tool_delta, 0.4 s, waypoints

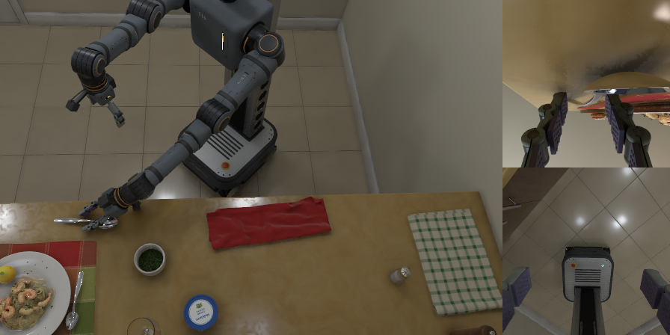R -342 1085 718, 0 100 0, -75 0 66, 106. L -406 1275 447, -78 57 -27, 33 0 -94, 40. Camera 1295, 7 89 45, 100 -8 0

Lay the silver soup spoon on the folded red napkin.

R500500500500500500500 L500500500500500500474
